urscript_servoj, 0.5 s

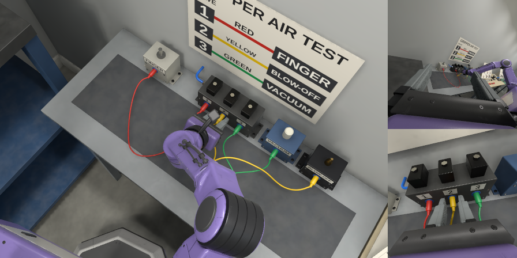R joints 132 15 27 111 31 56 115, 618 -178 56, 79 -17 -58, -21 -98 0, 30. L joints 170 6 -77 114 146 -160 138, 322 459 366, 72 -69 -7, -64 -71 30, 94. Torso joints 723. Camera 206 -293 1010, 34 16 -93, 42 -91 0
servoj([2.2955, 0.2636, 0.4753, 1.9327, 0.5472, 0.9855, 1.9984]) # right
rq_move(175) # right
servoj([2.9672, 0.1096, -1.3422, 1.9966, 2.5431, -2.7899, 2.4105]) # left
rq_move(0) # left
set_torso([0.723])

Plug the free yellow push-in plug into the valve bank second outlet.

servoj([2.4906, 0.2901, 0.5036, 2.1230, 0.6344, 1.0357, 1.9683]) # right
rq_move(120) # right
servoj([2.9700, 0.1093, -1.3428, 1.9954, 2.5420, -2.7899, 2.4130]) # left
